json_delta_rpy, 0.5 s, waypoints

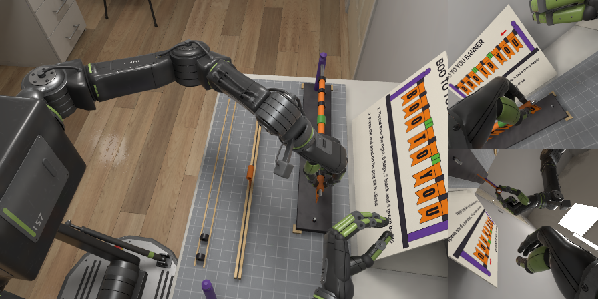R 734 7 238, 83 55 12, -56 79 27, 6, tips 15 36 124, 21 58 125, 4 58 125, -13 58 122, -28 60 109. L 648 154 134, 0 0 -100, -100 -1 0, 0, tips 17 -35 123, 17 -54 124, 7 -45 63, -11 -43 56, -22 -42 51. Base. Camera 561 -283 844, -16 57 -81, 98 17 -7

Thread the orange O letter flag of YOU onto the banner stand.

{"right": {"position": {"x": 0.1, "y": -0.1, "z": 0.0}, "index": {"index_x": 0.0, "index_y": -0.6, "index_z": 0.5}, "middle": {"middle_x": 0.0, "middle_y": 0.1, "middle_z": 0.0}, "ring": {"ring_x": 0.0, "ring_y": -0.1, "ring_z": 0.0}, "little": {"little_x": 0.1, "little_y": 0.0, "little_z": 0.0}}, "left": {"position": {"x": -0.6, "y": 7.1, "z": -0.1}, "thumb": {"thumb_x": -0.3, "thumb_y": -8.1, "thumb_z": -2.8}, "index": {"index_x": 1.1, "index_y": 7.5, "index_z": -2.9}, "middle": {"middle_x": -0.1, "middle_y": 0.0, "middle_z": 0.0}, "ring": {"ring_x": -0.2, "ring_y": -0.1, "ring_z": -0.2}, "little": {"little_x": -0.5, "little_y": 0.0, "little_z": 0.9}}}
